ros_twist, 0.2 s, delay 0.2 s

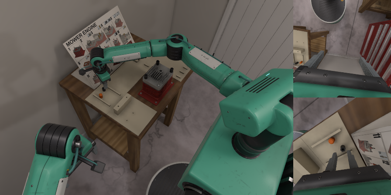R 740 -111 58, 0 0 -100, 94 -33 -1, 31. L 420 300 329, 0 0 -100, 0 100 0, 110. Base. Camera 181 337 971, 29 -47 -83, -82 -58 4

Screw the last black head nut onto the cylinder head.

right_twist: {linear: {x: -0.001, y: -0.001, z: 0.002}, angular: {x: -0.02, y: 0.03, z: 0.04}}
right_gripper: {position: 0.031}
left_twist: {linear: {x: -0.001, y: -0.002, z: 0.001}, angular: {x: 0.00, y: 0.00, z: 0.00}}
left_gripper: {position: 0.110}
cmd_vel: {linear: {x: 0.000, y: 0.000}, angular: {z: 0.00}}
